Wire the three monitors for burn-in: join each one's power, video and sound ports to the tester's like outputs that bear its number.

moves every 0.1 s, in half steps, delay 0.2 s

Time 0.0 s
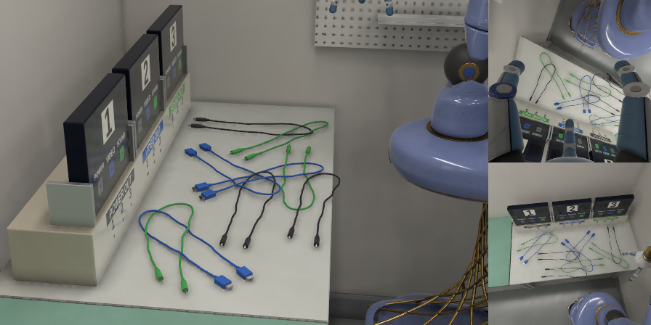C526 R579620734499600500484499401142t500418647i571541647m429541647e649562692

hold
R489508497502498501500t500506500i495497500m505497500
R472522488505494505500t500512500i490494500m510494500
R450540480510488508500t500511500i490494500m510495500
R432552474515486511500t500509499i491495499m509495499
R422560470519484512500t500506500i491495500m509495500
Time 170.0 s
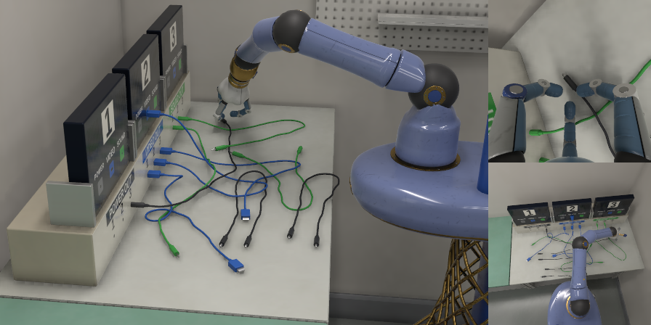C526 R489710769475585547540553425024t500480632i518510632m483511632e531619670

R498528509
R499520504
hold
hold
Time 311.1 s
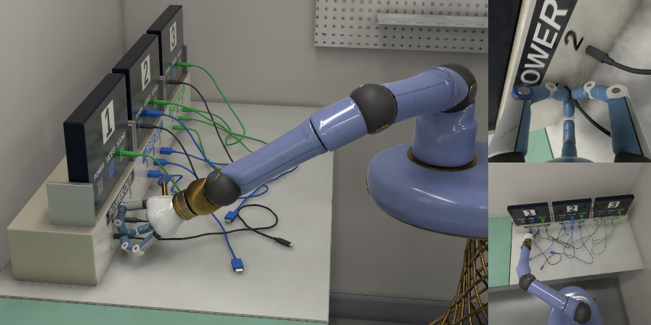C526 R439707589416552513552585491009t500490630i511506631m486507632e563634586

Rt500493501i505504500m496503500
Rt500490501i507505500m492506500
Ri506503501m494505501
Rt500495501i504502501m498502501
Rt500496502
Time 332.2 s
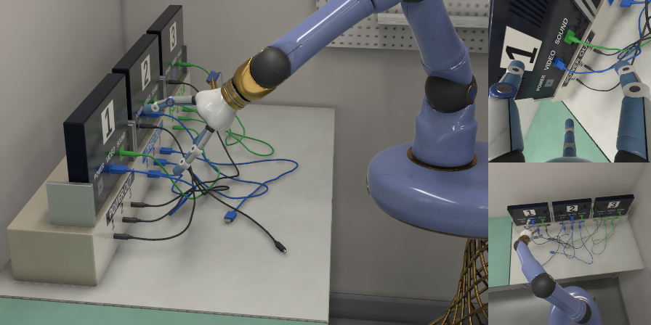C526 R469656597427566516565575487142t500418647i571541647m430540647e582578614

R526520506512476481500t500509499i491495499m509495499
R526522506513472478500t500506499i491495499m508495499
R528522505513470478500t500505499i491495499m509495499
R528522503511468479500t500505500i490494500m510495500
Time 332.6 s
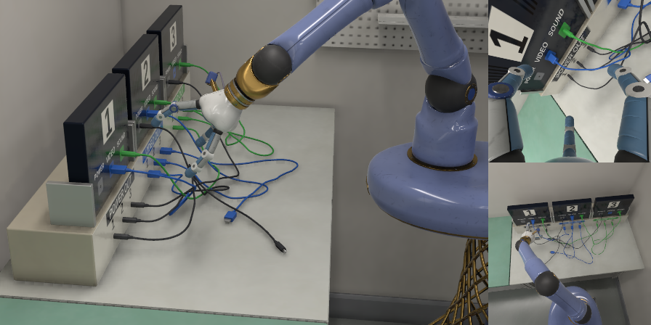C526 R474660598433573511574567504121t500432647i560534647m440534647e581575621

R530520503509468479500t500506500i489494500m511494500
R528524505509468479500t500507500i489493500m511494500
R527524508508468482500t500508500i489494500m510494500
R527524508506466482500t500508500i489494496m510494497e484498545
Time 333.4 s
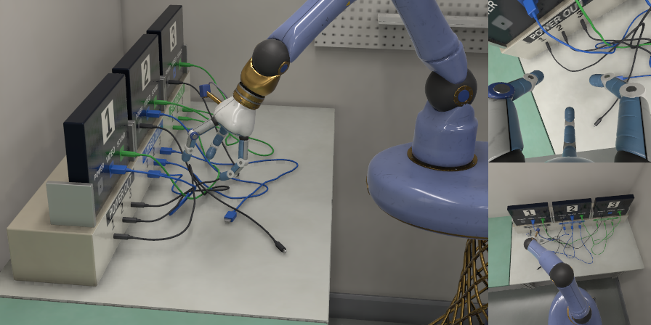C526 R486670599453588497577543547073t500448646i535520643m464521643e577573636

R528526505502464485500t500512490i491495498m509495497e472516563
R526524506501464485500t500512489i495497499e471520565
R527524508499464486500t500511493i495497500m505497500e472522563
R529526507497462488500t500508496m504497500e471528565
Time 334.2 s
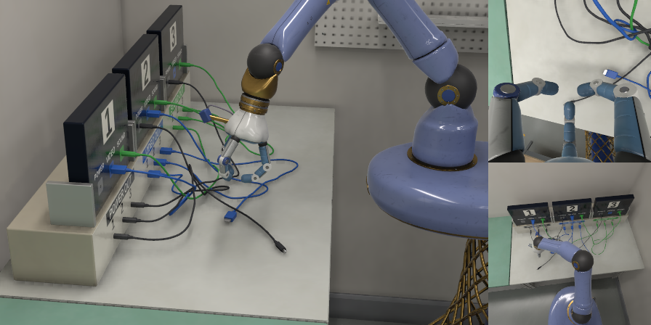C526 R499681601479595479546528584029t500475633i518511633m482510633e565582664

R530524503492462492500t500504498i494497497m506497497e479536548
R528526505492464492500t500500499i499499499m501500499
R527528508490464492500t500501501i501501501m499501501
R526528506488464495500t500501501
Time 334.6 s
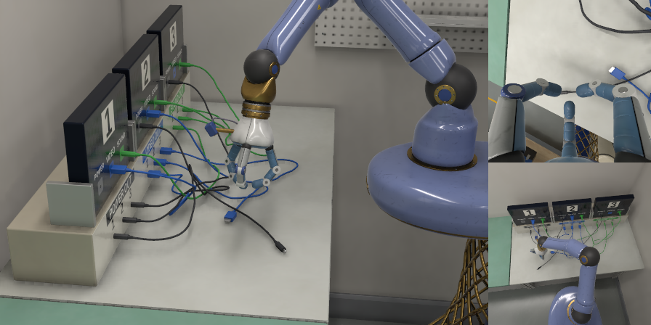C526 R505685602490595472525530592023t500479632i516509632m484509632e562587671

R526528504488464495500i502501501m498501501
R525528502488464495500
R523530502487464497500
R521532503485464498500
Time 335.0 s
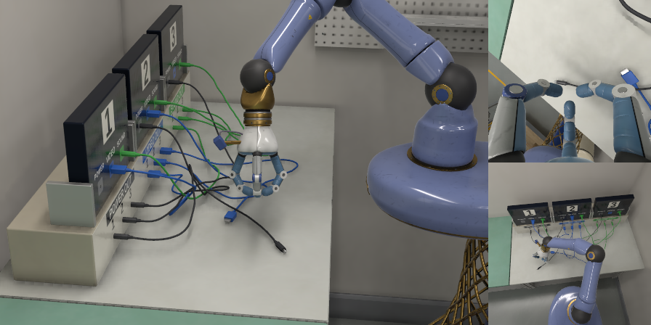C526 R511691603503593464501536593023t500480633i517510633m483510633e557597681

R520530499483464498500
R518530498483468498500
R516528496485472499500
R511528495489480499500
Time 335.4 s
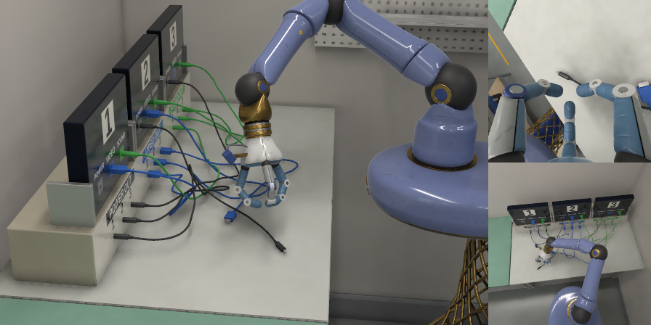C526 R516698603515589456478546586024t500480632i517510633m483510633e553610689

R507526494494488500500
R503516495
R501504498498498500500
hold
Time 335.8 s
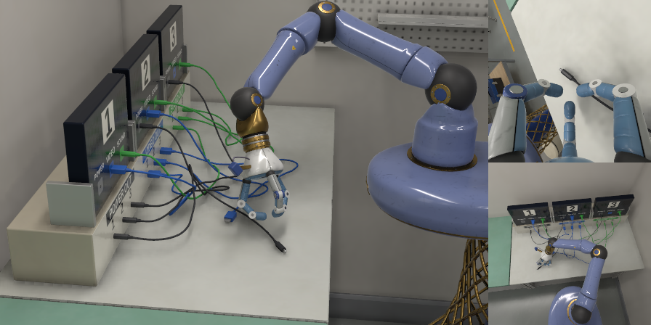C526 R519704601523585452465553577024t500480632i517510633m483510633e550620692

R500500502500500500500
hold
hold
R509516479
R519534460500498500500
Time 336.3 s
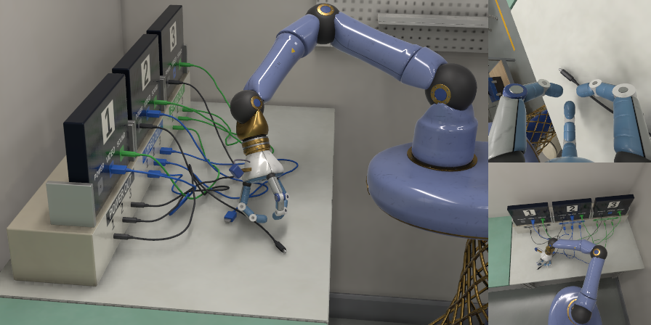C526 R519704601523584452464554576024t500480632i517510633m483510633e550621692

R519544460
R512546474
R507538486e487510483
R504528491e493504489
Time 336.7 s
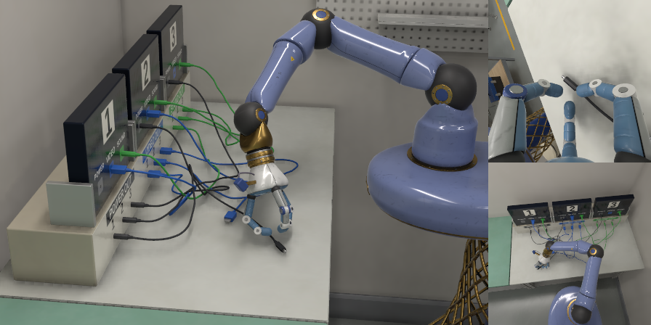C526 R522712595524584452464554576024t500480632i517510633m483510633e546625687

R501512498500500502500e497504495
R502508500
hold
Ri500503501m500503501
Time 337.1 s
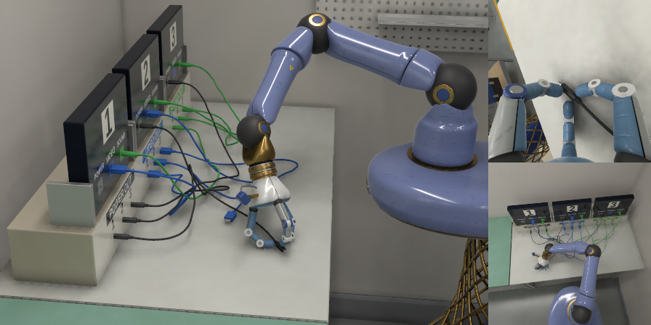C526 R523716593523585452463553576022t500480632i517508632m483508632e545625686

Rt500503500i498501501m502502501
Rt500505500i496500501m504500501
Rt500505500
Rt500504500i496499501m504500501
Rt500499500i496499500m505499500
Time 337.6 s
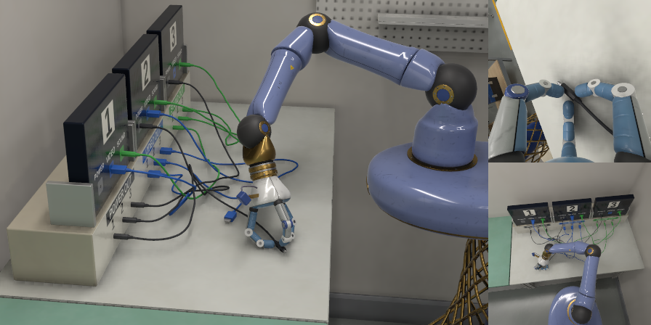C526 R523716593523585453463553577019t500483632i516508632m484507632e545625685

Ri500501500m505499500
Rt500503498i495499497m504499497
R502500500m502500498
R502492500
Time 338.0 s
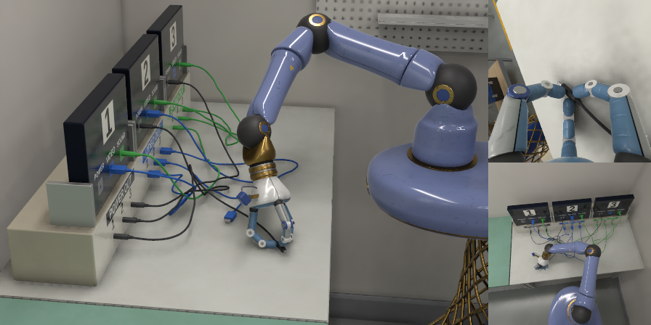C526 R523716593523585452463553576013t500484632i514506632m489505632e545625685

R502482500i495499498m503500499
R502472500t500502499m505499497
R500468500i494498497
R498466500t500502499i494497496m506498496
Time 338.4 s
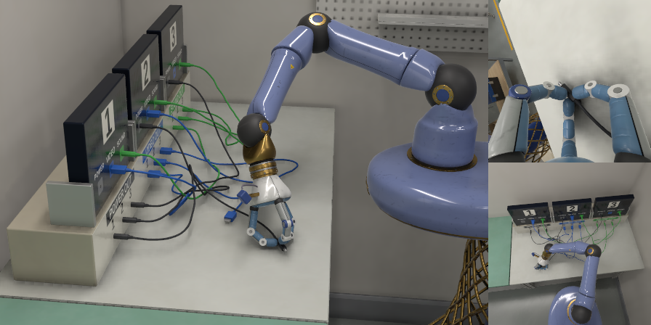C526 R523714593523585452463553576010t500487630i512506631m488505632e546624686

R498478500i493497496m507498496
Rt500502500i492497495m508497495
Rt500502499m509497494
Rt500502499i491497494
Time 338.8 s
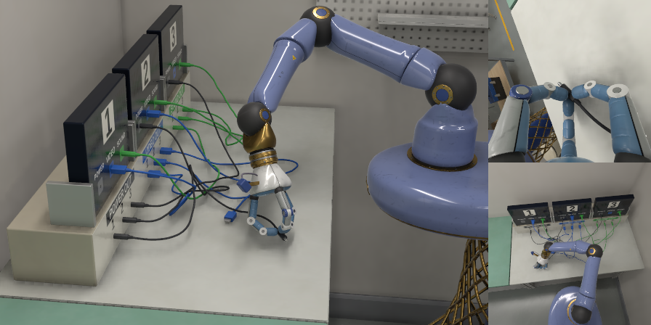C526 R523708593523585452463553576009t500489629i512505632m488505632e547621687

Rt500502499i490496493m510497493
R500498498t500502499i489496492m511497492
R489488497m512496492
R478478495500502500500t500503499i488496491m513496491
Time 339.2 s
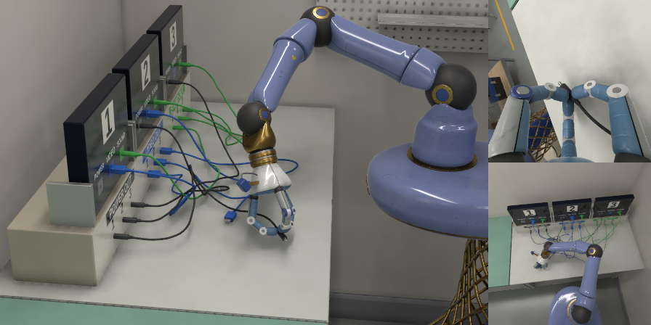C526 R523708593523585452463553576008t500490629i512505632m488504632e547621686

R470474495500512498500i487495490
R468476496498522499500i486495490m514496490
R462478495496530499500i485495489m515496489
R459478494496536499500t500503499i485494488m516495488
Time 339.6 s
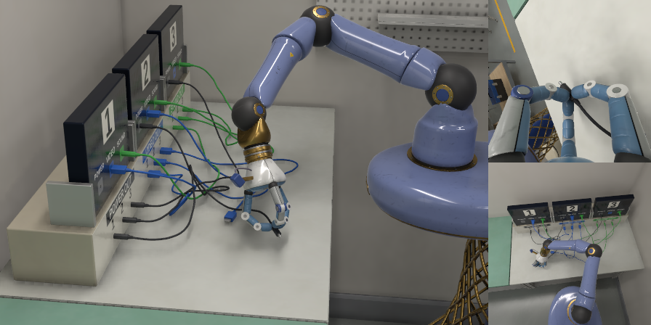C526 R519704592522584451466553577007t500491628i512505632m488504632e547620686

R457478492496538499500i484494487
R457480492494538501500t500504499i483494487m517495487
R459482492494538501500e507486502
R459480492494538501500t500504499i482493485m519495485
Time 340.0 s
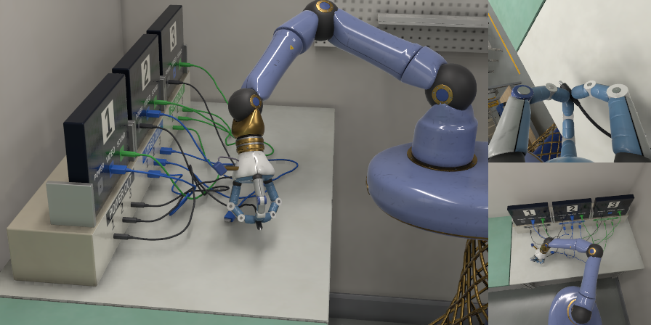C526 R510699590510583445487556582007t500491628i512505632m488504632e548616686

R459480492494538501500i482492484m519495484
R459482492496538501500i481491483m520494483
R458482490496538501500m520495483
R456480490496538501500t500502500i481492483m520495484
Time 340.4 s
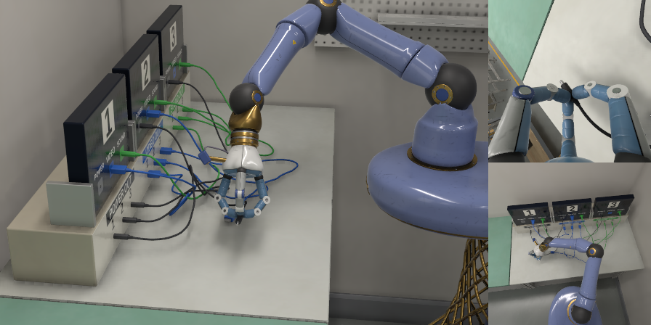C526 R499695588492580441512560579006t500493627i512506632m488504632e550610683

R456480490495538503500t500502501m520496484
R456482490495538503500e509456452
R458482490497538503500e510454442
R458480490497538505500
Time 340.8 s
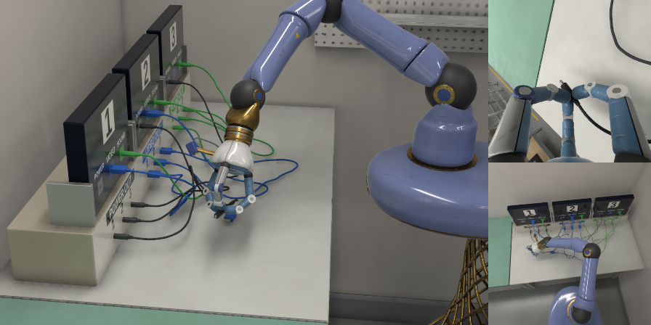C526 R490691586477579443531562572006t500493627i512506632m488504632e551603677

R458480490497538505500t500500502i482492484m520497484
R460482489499538504500
R458482488499538504500
R458480488497538505500
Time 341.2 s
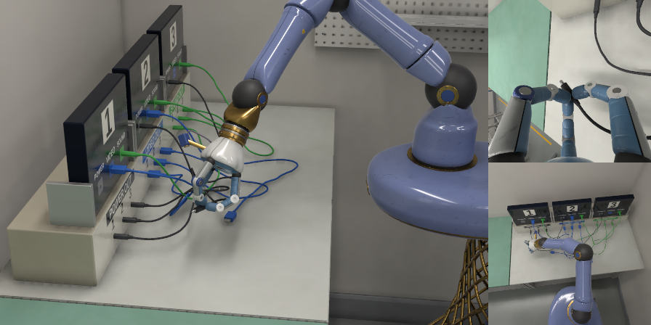C526 R481688584460576449548565559006t500493627i512506632m488504632e553594664

R458478490497538505500t500499503i481492483
R459478492499540504500
R456478490501540504500
R454478491501540506500i482493484m520498484e528502396
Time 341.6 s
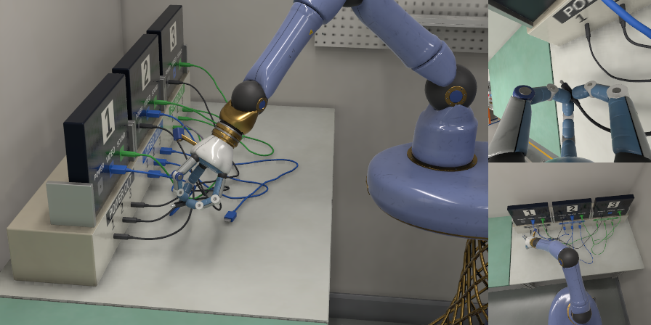C526 R471684582446574459560567543006t500493627i512506632m489504632e558587644

R456482490501538506500
R456484490500538506500
R456484488500540506500t500499502
R454486489501540506500
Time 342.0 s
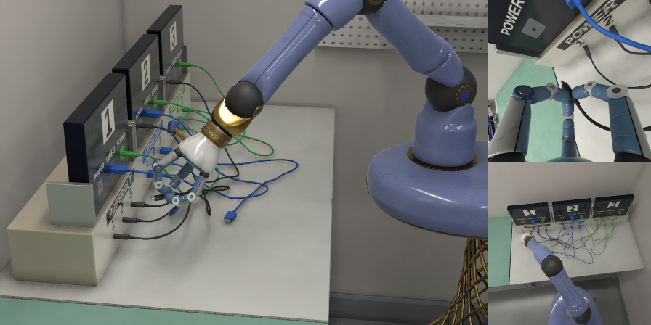C526 R460679580434572477568570521006t500492629i512506632m489504632e563588620

R453490493503538505500t500499502i482494484e491546447
R452492498503538505500t500500502e484552459
R457494500501534506500i481494484
R465498500501526506500
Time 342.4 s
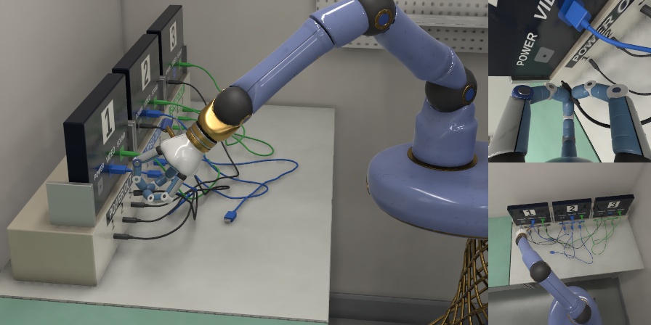C526 R450676579428569497569572502007t500491630i512505632m489504632e562597609

R470500503503514503500m519498485
R474500504i482494484
R485498506
R495500503t500500501i482495485m518498486
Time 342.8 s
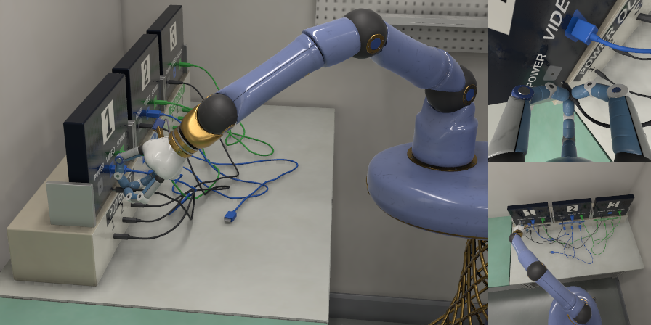C526 R443675580427568509567574492008t500490630i512505632m489505632e558605606

hold
hold
R498496499500496508500
R493492498501494514500
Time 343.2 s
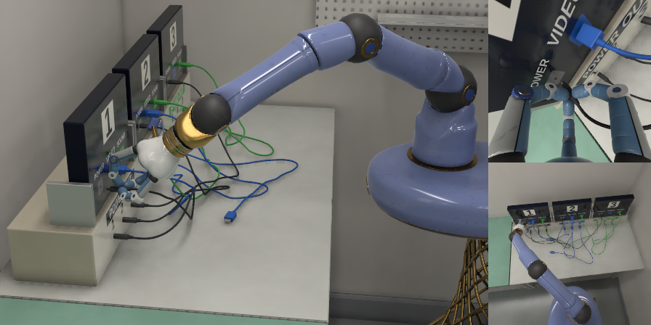C526 R441675580427567509567574492008t500490630i512505632m489505632e557606607

R496494499501496512500
hold
Rm518499486
hold
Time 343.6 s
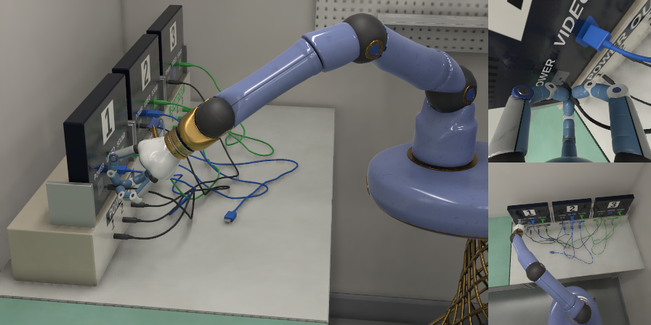C526 R440674580422562507562578494008t500490631i512505632m489505632e559605604

hold
R498500499
R496500499500500502500
R492500500
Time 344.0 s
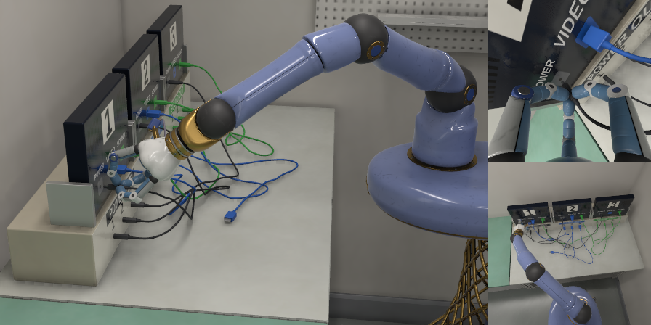C526 R440674580422562507561579494008t500490631i512505632m489505632e560605604

R492500500i482496485
R492500502
R492498502
hold
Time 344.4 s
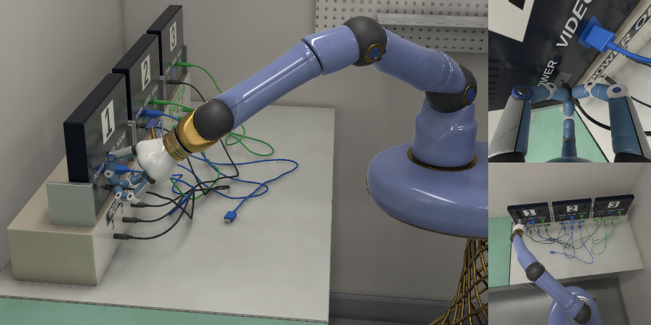C526 R438674580421561507561579494008t500490631i512506632m489506632e558607604

Rt500501500i481495485m518497487
R498500500i480494484m518496486
Rt500502499
Rt500503498i477492480m520495483
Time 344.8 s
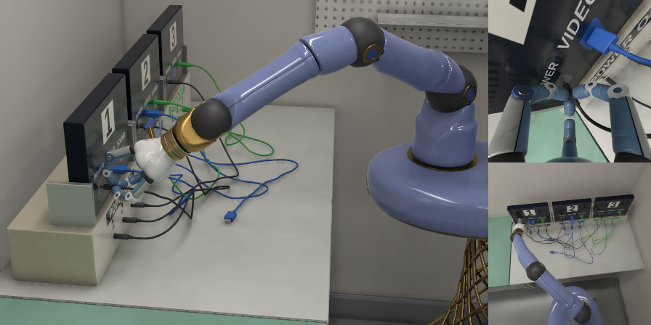C526 R438674580421561507561579494008t500490631i512506631m490506631e558607604

R494500501501500506500t500504498i477492479m521494482
R490500500502500510500i477492480
R488498501501500512500t500504498i478493481m520495483
R486498501501500512500
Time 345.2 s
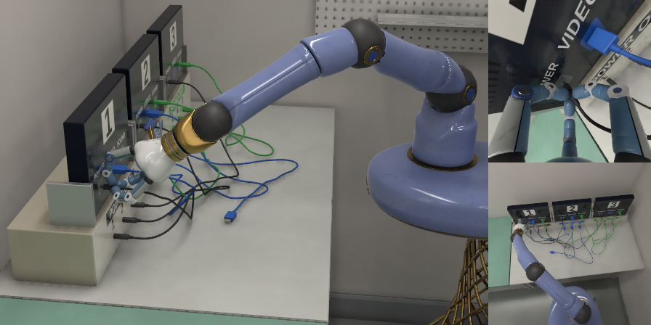C526 R437675580419558508558581495008t500490631i512507631m489506631e559608602

R484498500500500510500
R484498500502500508500
R484498502i479491482m520494484
hold
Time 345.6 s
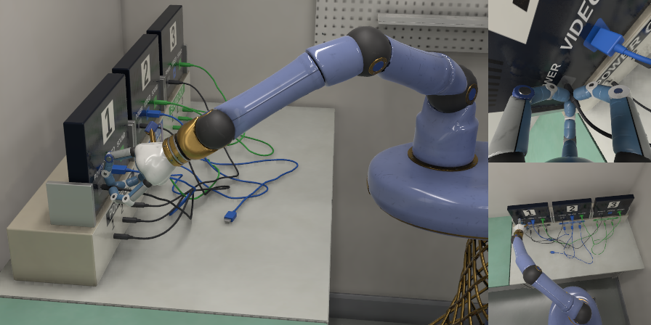C526 R436674580416553508553585495008t500491629i512509631m489507631e560610599

hold
hold
R498498500
R504498501
R506498500
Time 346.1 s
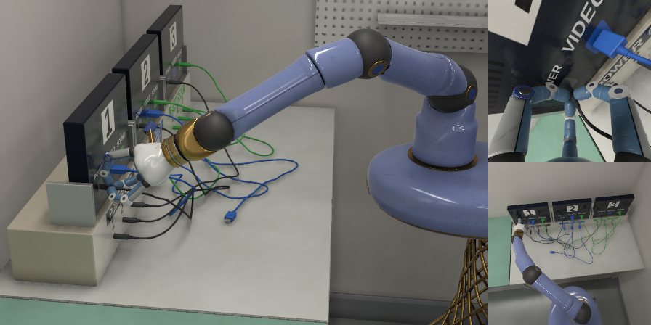C526 R435674580415552508552585495008t500491630i512508631m489507631e560611598

Rm521494483
hold
Rt500504498
Rt500503498i483493487m516495488
Rt500501499i494498496m506498496
Rt500499500i500501500m499500500
Ri501501500m499501500
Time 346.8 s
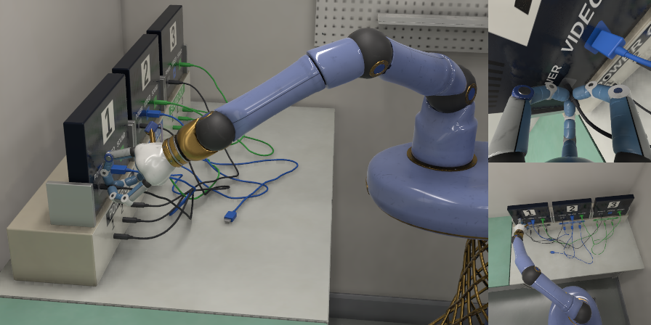C526 R436674580415552508552585495008t500490630i512507631m489506631e561610598

Rt500497500i501502500m499502500
Rt500497500i501502499m498502499
R500500500t500492501i504504500m495504500
Rt500490501i508505500m493504501
